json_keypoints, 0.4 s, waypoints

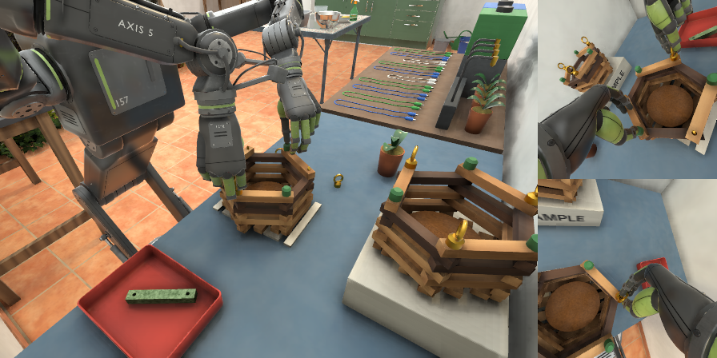R 464 -76 149, -23 23 -94, 63 -70 -33, 2, tips 11 40 122, 23 53 124, 6 62 123, -10 42 58, -22 41 53. L 482 105 147, -1 -1 -100, -83 56 0, 33, tips 15 -23 124, 24 -71 125, 7 -71 125, -10 -40 66, -21 -39 60. Base. Camera 758 -379 482, -45 64 -62, 83 56 -3
{"right": {"points": [491.9, -104.4, 262.5, 456.9, -68.4, 152.9, 471.1, -84.0, 145.6], "thumb": [10.6, 40.1, 122.5], "index": [23.3, 53.1, 123.6], "middle": [6.2, 61.9, 123.4], "ring": [-10.2, 41.6, 58.4], "little": [-21.8, 40.8, 52.6]}, "left": {"points": [483.2, 105.7, 267.1, 460.1, 119.5, 147.2, 503.9, 89.6, 147.0], "thumb": [15.0, -23.3, 124.1], "index": [23.9, -71.1, 125.2], "middle": [6.5, -71.4, 125.0], "ring": [-9.7, -40.3, 65.8], "little": [-21.4, -39.2, 59.6]}, "base": [0.0, 0.0, 0.000]}

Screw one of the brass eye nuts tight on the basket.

{"right": {"points": [495.3, -104.5, 262.1, 443.1, -50.6, 161.3, 490.2, -102.3, 136.6], "thumb": [15.9, 11.5, 124.5], "index": [23.6, 80.4, 125.4], "middle": [6.3, 79.9, 125.5], "ring": [-10.2, 40.6, 65.4], "little": [-20.8, 38.8, 58.6]}, "left": {"points": [483.7, 105.5, 260.2, 460.0, 119.7, 140.3, 505.1, 88.9, 140.1], "thumb": [17.0, -21.3, 124.0], "index": [23.9, -71.1, 125.3], "middle": [6.5, -71.8, 125.0], "ring": [-9.8, -40.4, 65.1], "little": [-20.7, -38.7, 59.7]}, "base": [0.1, 0.1, 0.000]}
